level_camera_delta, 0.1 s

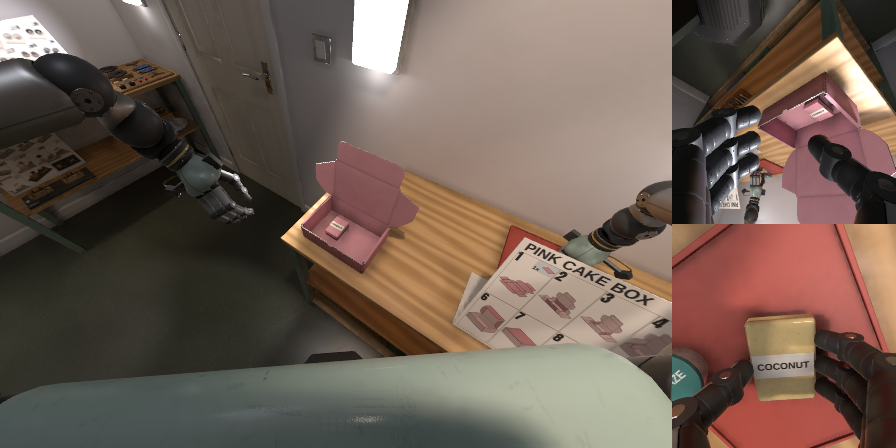R 687 647 303, 0 100 0, -87 0 -49, 49, tips 0 -34 145, 23 33 147, 0 33 146, -23 33 146. L -225 411 354, 50 86 -4, -8 9 99, 39, tips 0 30 145, 23 -28 147, 0 -28 146, -23 -28 146. Base. Head -4 54. Camera 1501, 0 81 59, 100 0 0

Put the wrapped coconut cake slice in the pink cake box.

R501471500500500500485t500511498i500494499m500494499r500494499 L500500500500500500501t500500500i500500500m500500500r500500500 B500500500
